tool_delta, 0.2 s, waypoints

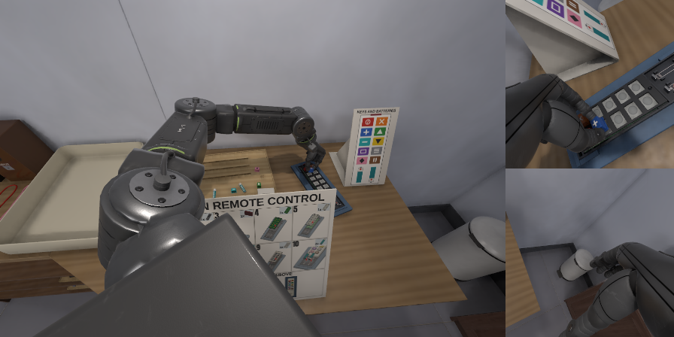R 457 220 68, 0 100 0, 80 0 60, 81, tips 13 -10 103, 18 89 104, 3 89 105, -11 90 102, -24 88 86. L 208 543 468, -12 97 -23, -91 -20 -37, 4, tips 13 -28 104, 13 -51 105, 5 -38 53, -8 -35 47, -19 -35 43. Base. Head 53 49. Camera 600, 0 76 65, 100 0 0

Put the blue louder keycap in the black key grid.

R500500500 L498499509501499499496t501488496i502511497m500500500r500501500l500500500 B500500500
